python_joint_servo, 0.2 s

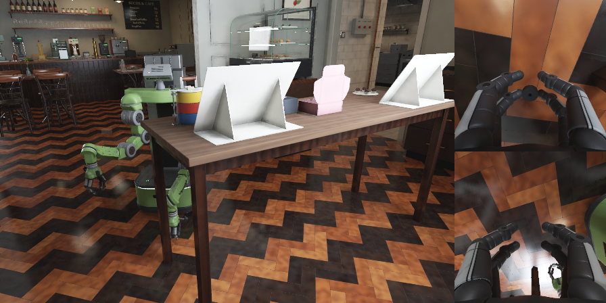R joints 21 -23 85 52 119 150 -55, 450 -335 336, 1 0 -100, -89 46 -1, 38, tips 18 -27 147, 18 27 146, -18 27 146, -18 -27 146. L joints -9 10 13 55 151 94 -23, 499 135 51, 0 0 -100, 100 -6 0, 22, tips 18 19 147, 18 -19 147, -18 -20 147, -18 20 147. Torso joints 115. Base. Camera 2009 568 1160, -94 -6 -34, -6 100 -2
right.servo_j([0.361, -0.405, 1.477, 0.914, 2.076, 2.610, -0.956])
right.gripper.move(0.038)
right.move_thumb(0.018, -0.027, 0.147)
right.move_index(0.018, 0.027, 0.146)
right.move_middle(-0.018, 0.027, 0.146)
right.move_ring(-0.018, -0.027, 0.146)
left.servo_j([-0.150, 0.182, 0.231, 0.965, 2.644, 1.649, -0.401])
left.gripper.move(0.022)
left.move_thumb(0.018, 0.019, 0.147)
left.move_index(0.018, -0.019, 0.147)
left.move_middle(-0.018, -0.020, 0.147)
left.move_ring(-0.018, 0.020, 0.147)
torso.move(0.115)
base.move(0.000, 0.000, 0.000)

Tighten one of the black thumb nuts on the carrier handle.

left.servo_j([-0.150, 0.184, 0.231, 0.963, 2.644, 1.649, -0.401])
left.move_middle(-0.018, -0.017, 0.146)
left.move_ring(-0.018, 0.016, 0.145)
